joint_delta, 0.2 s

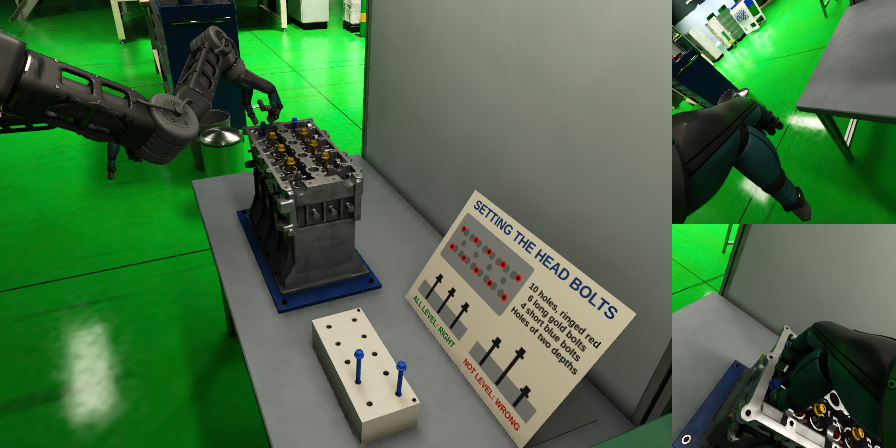R joints 46 32 -33 75 10 -89 64, 677 -395 317, 1 -3 -100, 64 -77 3, 24, tips 15 28 125, 24 67 126, 6 66 125, -10 41 66. L joints 40 12 -64 79 9 -70 62, 576 -4 163, 0 0 -100, -100 0 0, 96, tips 15 12 123, 21 -106 124, 4 -106 125, -13 -107 122. Torso joints 450. Camera -445 -968 782, 80 26 -54, 31 -95 0

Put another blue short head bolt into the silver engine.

R517503506511506476487501t500500500i500501500m500500500r500500500
